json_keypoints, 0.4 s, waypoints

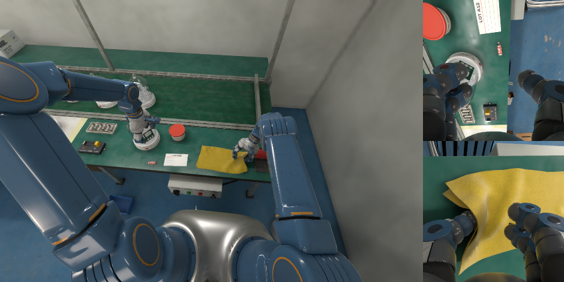R 501 -104 53, -38 41 -83, 23 91 34, 31, tips 0 -29 116, 15 26 117, -15 25 118. L 459 332 267, 0 0 -100, -100 0 0, 56, tips 0 40 116, 15 -39 117, -15 -38 117. Camera 51 7 850, 56 6 -83, 10 -99 0
{"right": {"points": [547.1, -152.4, 152.1, 495.1, -127.0, 43.8, 507.0, -80.1, 61.3], "thumb": [0.0, -28.8, 116.1], "index": [15.0, 25.5, 117.2], "middle": [-15.4, 25.0, 117.6]}, "left": {"points": [459.0, 332.4, 387.4, 421.5, 332.0, 267.3, 497.5, 332.0, 267.6], "thumb": [0.0, 40.0, 115.9], "index": [15.1, -39.0, 117.0], "middle": [-15.2, -38.2, 117.2]}}

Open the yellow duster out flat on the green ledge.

{"right": {"points": [546.6, -154.6, 152.1, 494.5, -130.0, 43.5, 506.8, -81.3, 61.8], "thumb": [0.0, -28.8, 116.2], "index": [14.8, 27.4, 117.3], "middle": [-15.3, 27.5, 117.3]}, "left": {"points": [458.9, 332.4, 387.5, 421.2, 332.0, 267.3, 497.5, 332.0, 267.6], "thumb": [0.0, 40.2, 115.9], "index": [15.2, -39.0, 117.0], "middle": [-15.0, -38.7, 117.0]}}
